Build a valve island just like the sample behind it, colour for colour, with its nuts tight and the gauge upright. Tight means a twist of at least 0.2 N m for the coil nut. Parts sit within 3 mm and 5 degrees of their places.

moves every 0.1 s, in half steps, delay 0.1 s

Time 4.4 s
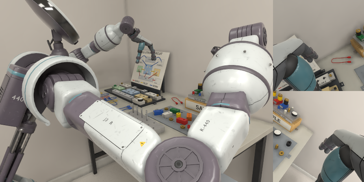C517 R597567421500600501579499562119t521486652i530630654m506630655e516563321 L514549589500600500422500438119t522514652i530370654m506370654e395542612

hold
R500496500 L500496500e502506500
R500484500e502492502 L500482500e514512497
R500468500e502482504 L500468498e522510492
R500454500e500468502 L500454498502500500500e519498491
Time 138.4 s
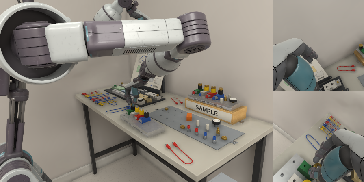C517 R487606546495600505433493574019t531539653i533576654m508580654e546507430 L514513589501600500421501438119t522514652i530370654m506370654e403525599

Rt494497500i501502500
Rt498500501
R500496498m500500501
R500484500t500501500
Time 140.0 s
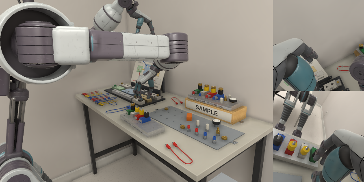C517 R509600553493600499413494452028t522534653i534582655m509582655e530521467 L514513589500600500421501438119t522514652i530370654m506370654e403525599

R558498522500392494500e435470599
R560498520500392494500
R560498520499392492500
R560512520499392492500
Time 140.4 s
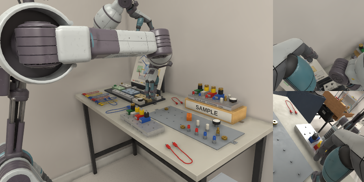C517 R520599557495600497463495407028t522534653i534582655m509582655e521517480 L514513589500600500421501438119t522514652i530370654m506370654e403525599

R560528520502392494500
R562546520502394496500
R559562518502398496500
R549558515502416496500
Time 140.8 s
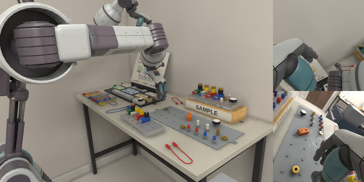C517 R534607561499600496547497412028t522534653i534582655m509582655e519512483 L514513589501600500421501438119t522514652i530370654m506370654e403525599

R533542510502440496500
R519522507504466496500e509488489
R506510504504486498500
R502502502
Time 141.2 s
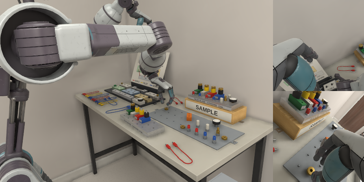C517 R540615563502600497576496435028t522534653i534582655m509582655e521511481 L514513589501600500421501438119t522514652i530370654m506370654e403525599

R500502500
hold
hold
hold
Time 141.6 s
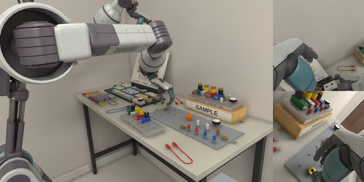C517 R540615563502600498577497436028t522534653i534582655m509582655e521511480 L514513589501600500421501438119t522514652i530370654m506370654e403525599

hold
R500508500
R502516498
R500526498
R500530500
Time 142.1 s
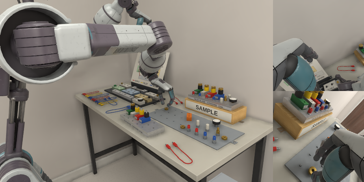C517 R540617563502600498577497436028t522534653i534582655m509582655e521512480 L514513589501600500421501438119t522514652i530370654m506370654e403525599

R500528500
R500522500
R500516500
R500514500e500520498
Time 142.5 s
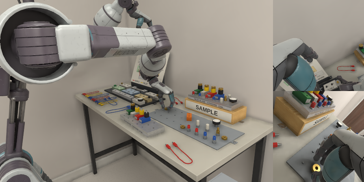C517 R540623563502600498577497436028t522534653i534582655m509582655e520516481 L514513589501600500421501438119t522514652i530370654m506370654e403525599

R500508500e503522492
R500506500e503520492
Re502514496
hold
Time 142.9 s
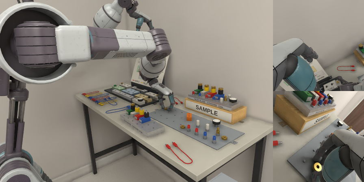C517 R540624563502600498577497436027t521535653i534582655m509582655e521520480 L514513589501600500421501438119t522514652i530370654m506370654e403525599

Rt500499501
R502506498
hold
hold
R500504500
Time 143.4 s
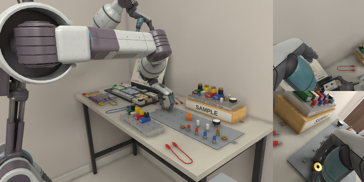C517 R540624563502600499577497436027t522535653i534582655m509582655e521520480 L513513589501600500421501438119t522514652i530370654m506370654e403525599

hold
Rt499498501
hold
Rt499497500
Rt500502500i500497500m500498500
Rt500506500i500494500m500494500
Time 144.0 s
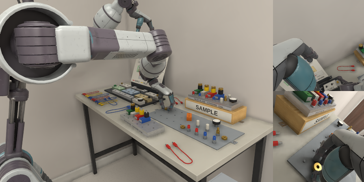C517 R540624563502600498577497436027t521535654i534582655m509582655e521520480 L514513589501600500421501438119t522514652i530370654m506370654e403525599

Rt500505500i500493500
Rt500507500i500493500m500494500
Rt500502499i500493499m500497499
Rt500506498i499498499
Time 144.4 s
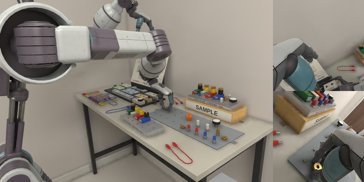C517 R540624563502600498577497436017t522538654i534575655m509576655e521519480 L513513589501600500421501438119t522514652i530370654m506370654e403525599

Rt500509497i499498498m500497498
Rt501513497i499497499
R502502498m500496498
R502490498
